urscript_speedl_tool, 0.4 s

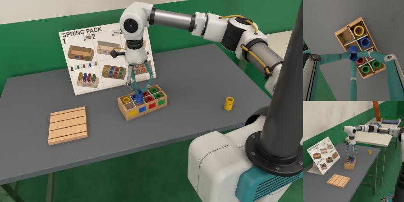R -72 589 725, 0 100 0, 54 0 84, 18, tips 0 -15 198, 15 8 199, -14 8 199. Base. Camera 713, -2 67 74, 100 3 0

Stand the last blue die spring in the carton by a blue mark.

speedl(in_tool([-0.002, 0.001, 0.069, 0.00, 0.00, 0.00]), a=5)
rq_move(250)
set_thumb([0.000, 0.000, 0.000])
set_index([0.000, 0.000, 0.000])
set_middle([0.000, 0.000, 0.000])
set_base([0.000, 0.000, 0.000])
